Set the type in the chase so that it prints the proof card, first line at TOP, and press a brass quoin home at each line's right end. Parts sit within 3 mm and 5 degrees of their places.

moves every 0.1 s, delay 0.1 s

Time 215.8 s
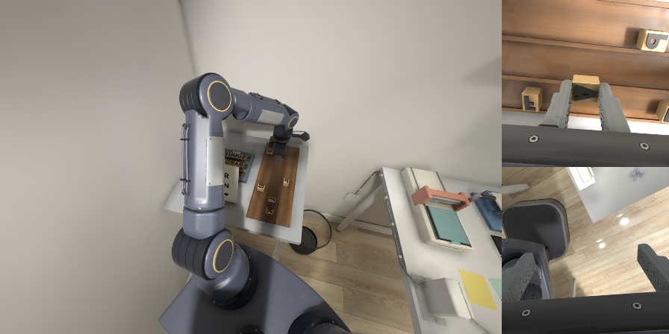C552 R632566236500600500581500442110e568534199 L528657380500600500481500402027e475557340 E536552

L489497497500481500500
L489498497500481500500
L489498498500481500500
L489498498500481500500
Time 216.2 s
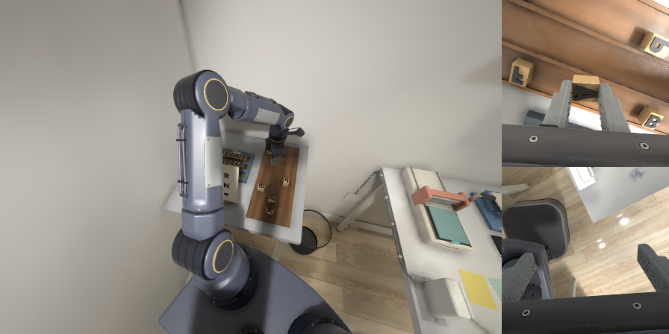C552 R632566236500600500581500442110e568534199 L524656379500600500509500400027e474554337 E536552

L489498497500481500500
L489498497500481500500
L489498497500481500500
L489499498500481500500
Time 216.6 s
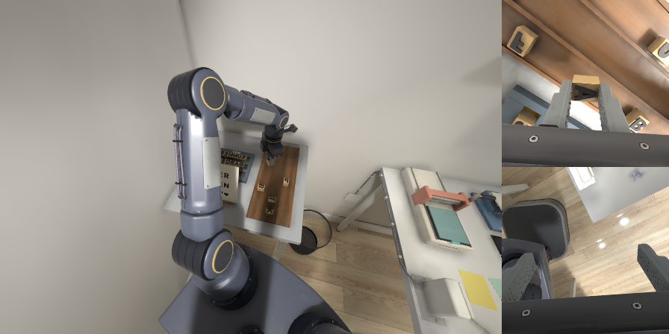C552 R632566236500600500581500442110e568534199 L520655379500600500536500407027e473552335 E536552

L489499498500482500500
L489499497500482500500
L489498497500481500500
L489498497500481500500
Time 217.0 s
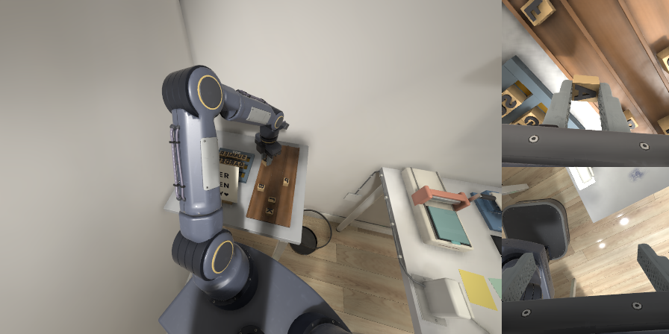C552 R632566236500600500581500442110e569534199 L515655378500600500560500420027e471550332 E536552

L489499497500481500500
L490500497500481500500
L490500497500481500500
L490499497500481500500
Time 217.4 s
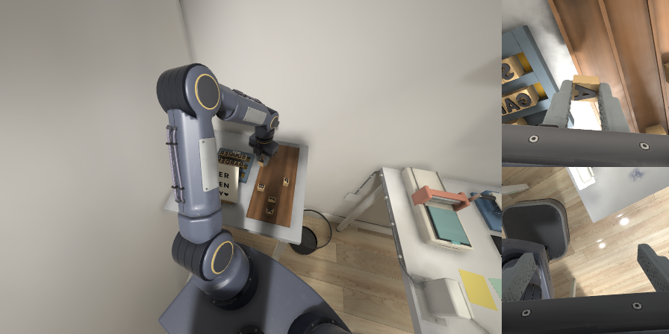C552 R632566236500600500581500442110e569534199 L511655377500600500580500440027e471548330 E536552

L489499498500481500500
L489499498500481500500
L489499497500481500500
L490499497500481500500
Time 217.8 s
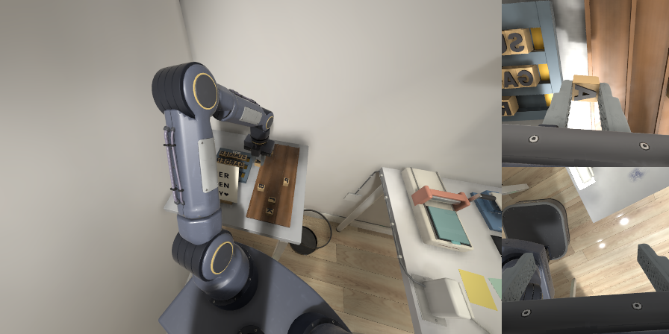C552 R632566236500600500581500442110e569534199 L507655376500600500594500465027e470546328 E536552

L489499498500481500500
L489500498500482500500
L489500498500481500500e495498498
L489500498500481500500
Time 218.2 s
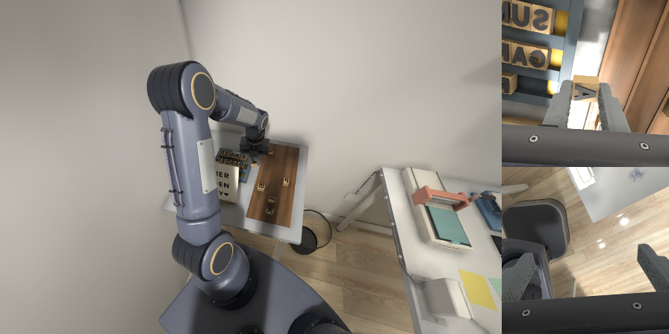C552 R632566236500600500581500442110e569534199 L502655375500600500600500492027e469545326 E536552

L489500498500481500500
L490500497500481500500
L490500497500481500500
L489500497500481500500
